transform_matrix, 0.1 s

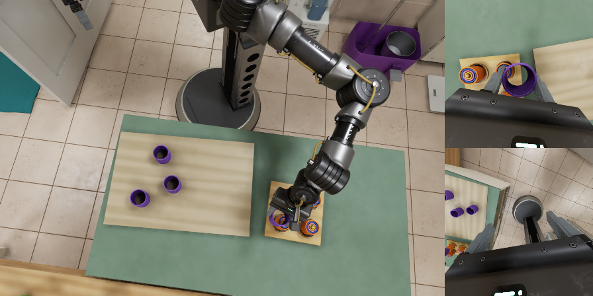R 453 59 428, 0 0 -100, 0 -100 0, 110. L 151 785 141, 31 23 -92, 62 -79 0, 57. Camera 363 748 1101, -14 -25 -96, -91 41 3
right matrix: 1.000 0.000 -0.001 0.453 0.000 -1.000 0.000 0.059 -0.001 0.000 -1.000 0.428; gripper: 0.110
left matrix: 0.726 0.615 0.307 0.151 0.569 -0.788 0.234 0.785 0.386 0.005 -0.923 0.141; gripper: 0.057

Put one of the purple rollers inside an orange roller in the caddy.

right matrix: 1.000 0.000 0.000 0.453 0.000 -1.000 0.000 0.059 0.000 0.000 -1.000 0.428
left matrix: 0.621 0.740 0.260 0.117 0.683 -0.673 0.284 0.811 0.384 0.001 -0.923 0.141; gripper: 0.047
